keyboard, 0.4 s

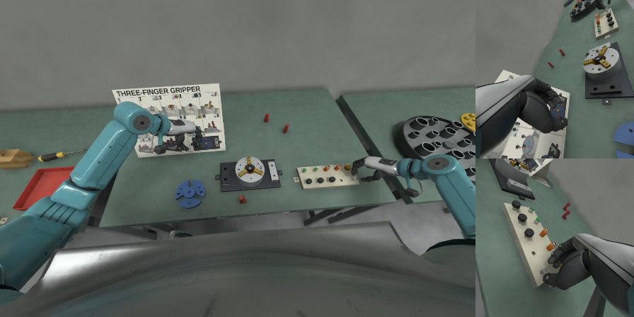R 499 587 283, 0 100 0, -57 0 82, 21, tips 16 29 124, 24 65 125, 7 65 125. L -173 477 358, 0 100 0, -71 0 -70, 30, tips 15 -24 124, 24 -69 126, 6 -69 126. Base. Camera 651, 0 85 53, 100 0 0

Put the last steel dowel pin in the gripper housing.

R> a3 f21 s1 x1 L> x1
